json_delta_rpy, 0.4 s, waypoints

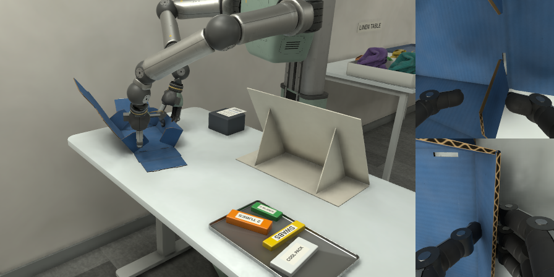R 463 -135 788, 30 5 -95, -94 -15 -31, 0, tips 0 -10 144, 23 6 146, 0 4 147, -23 3 146. L 609 42 815, -5 -50 -86, 15 85 -50, 40, tips 0 29 129, 23 -102 130, 0 -28 131, -23 -101 130. Base. Camera 822 1364 1361, -32 -87 -38, -94 34 2

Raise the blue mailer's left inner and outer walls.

{"right": {"position": {"x": 0.4, "y": 0.1, "z": -1.2}, "rotation": {"roll": -0.1, "pitch": 0.1, "yaw": 0.2}, "thumb": {"thumb_x": 0.0, "thumb_y": 17.7, "thumb_z": -8.7}, "index": {"index_x": 0.0, "index_y": -12.0, "index_z": -6.0}, "middle": {"middle_x": 0.0, "middle_y": -11.7, "middle_z": -5.7}, "ring": {"ring_x": 0.0, "ring_y": -10.6, "ring_z": -5.0}}, "left": {"position": {"x": -28.3, "y": 60.8, "z": 12.9}, "rotation": {"roll": -1.2, "pitch": 0.6, "yaw": 6.2}, "grip": 0.31, "thumb": {"thumb_x": 0.0, "thumb_y": -0.2, "thumb_z": 0.0}, "index": {"index_x": 0.0, "index_y": -2.0, "index_z": -2.0}, "middle": {"middle_x": 0.0, "middle_y": 0.0, "middle_z": 0.2}, "ring": {"ring_x": 0.0, "ring_y": -2.0, "ring_z": -2.0}}}
